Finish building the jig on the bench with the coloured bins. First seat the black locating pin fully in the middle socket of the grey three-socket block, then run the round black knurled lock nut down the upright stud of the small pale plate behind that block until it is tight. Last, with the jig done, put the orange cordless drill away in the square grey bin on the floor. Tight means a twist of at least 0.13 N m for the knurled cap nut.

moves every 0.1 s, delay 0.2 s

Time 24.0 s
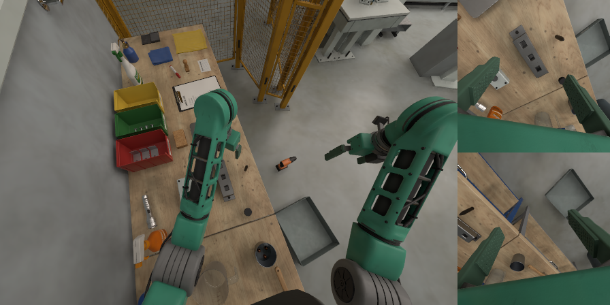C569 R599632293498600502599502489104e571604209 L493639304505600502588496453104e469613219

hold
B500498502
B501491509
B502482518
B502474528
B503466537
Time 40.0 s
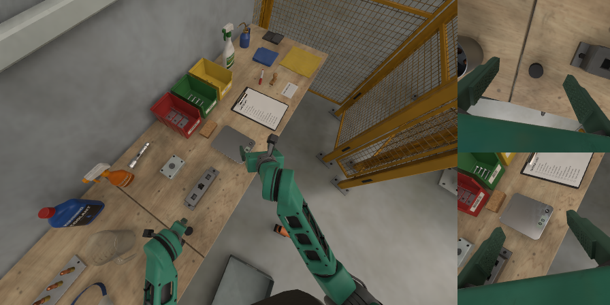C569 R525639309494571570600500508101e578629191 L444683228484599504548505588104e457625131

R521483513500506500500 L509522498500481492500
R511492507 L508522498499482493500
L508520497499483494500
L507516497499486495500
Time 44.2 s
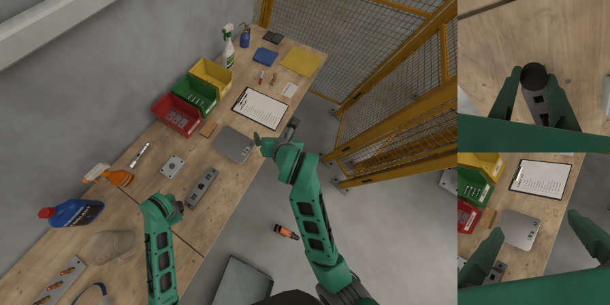C569 R537630316501571571600501498104e573629196 L440692253500600499452501587037e458635158

L480499553501480500500
L481499553501479501500
L481499554500480501500
L481499553500480500500
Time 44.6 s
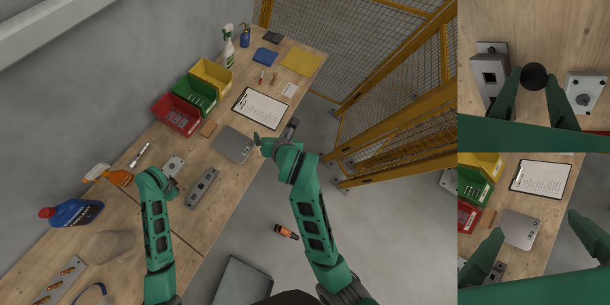C569 R537630316501571571600500498104e573629196 L433692275500600499429501571037e454635180

L480499552501481500500
L482499549501481500500
L486500539501485500500
L491500528501490500500
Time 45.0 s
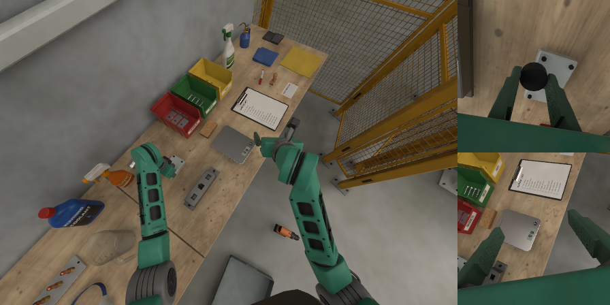C569 R537630316501571571600501498104e573629196 L425691296500600499412501548037e448629202

L495501513501495501500
hold
L500501499500500500500
hold
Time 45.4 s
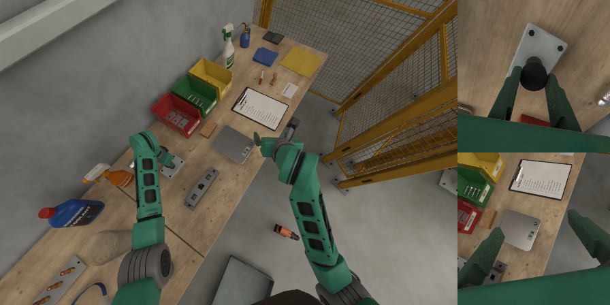C569 R537630316501571571600501498104e573629196 L421691305500600499407500537037e445623214

L500500501
hold
hold
L500501501
L500503502
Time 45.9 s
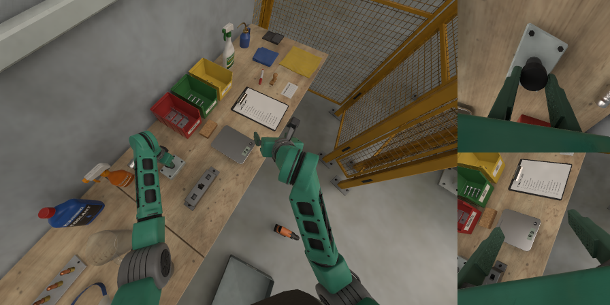C569 R537630316501571571600501498104e573629196 L421691305500600499407500537037e445623214

L501504503
L501505503
L500506502
L500507500
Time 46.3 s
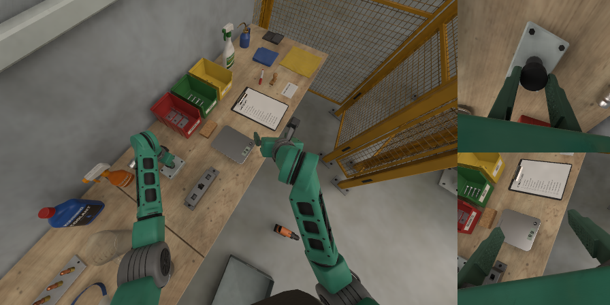C569 R537630316501571571600501498104e573629196 L421693306500600499407500537037e445622215

L500506500
L500506500
L500506500
L500506500
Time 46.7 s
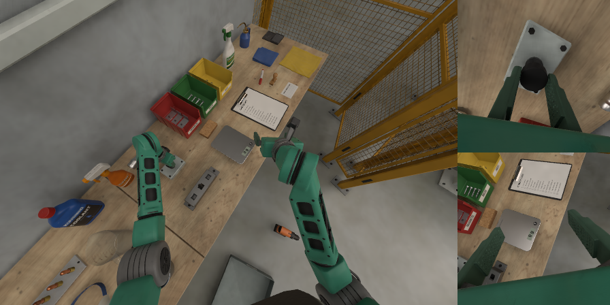C569 R537630316501571571600501498104e573629196 L421695307500600499407500537037e444622216

L500506500
L500506501
L500506500
L500506500
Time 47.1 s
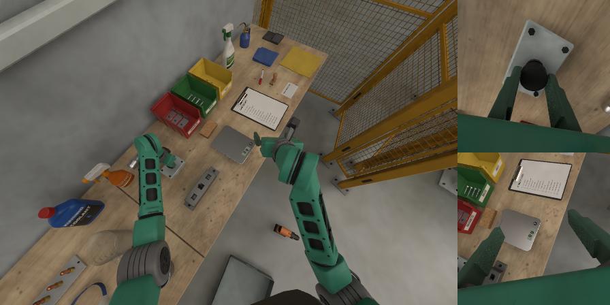C569 R537630316501571571600501498104e573629196 L421698306500600499407500537037e444622216

L500506500
L500506500
L500506500
L500500500
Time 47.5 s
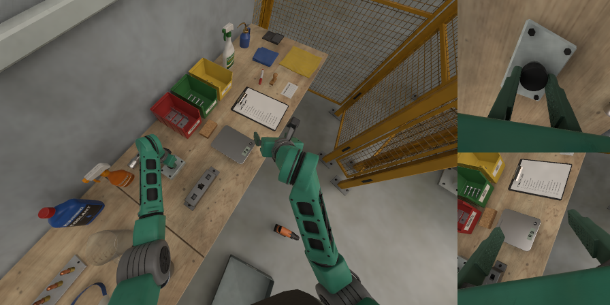C569 R537630316501571571600501498104e573629196 L421700307500600499407501537037e444621217

hold
hold
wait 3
L500500501500522500500
L500500501500544500500
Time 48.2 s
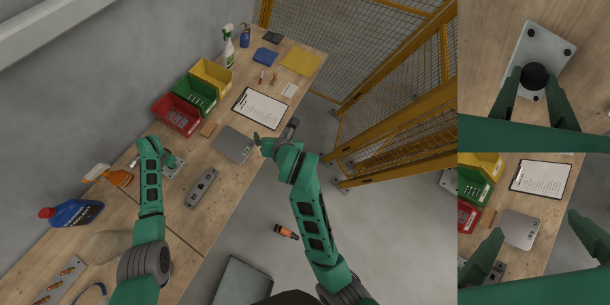C569 R537630316501571571600501498104e573629196 L421700306500600499407500537037e444621216

L500500501500557500500
L500500501500558500500
L500500501500558500500
L500500501500558500500
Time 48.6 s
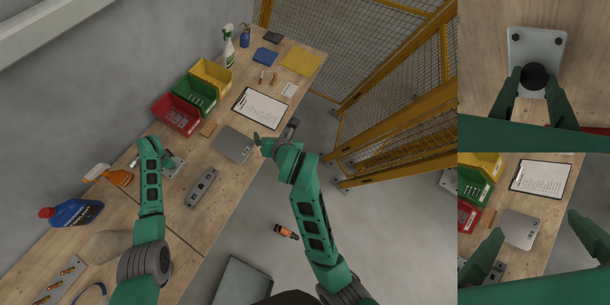C569 R537630316501571571600501498104e573629196 L421700306500600499434501575037e444621217

L499500501500557500500
L499500502500558500500
L499500502500558500500
L500500502500557500500
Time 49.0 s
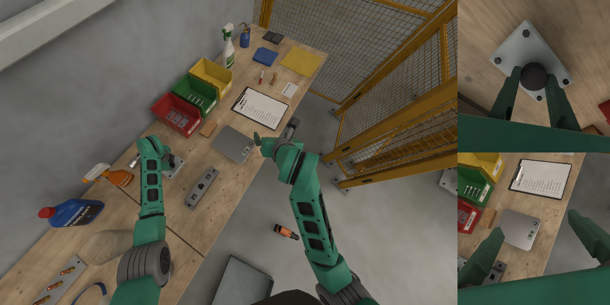C569 R537630316501571571600501498104e573629196 L421701306499600499508501600037e445621216

L500500502500557500500
L500500503500558500500
L500500503500558500500
L500500503500558500500
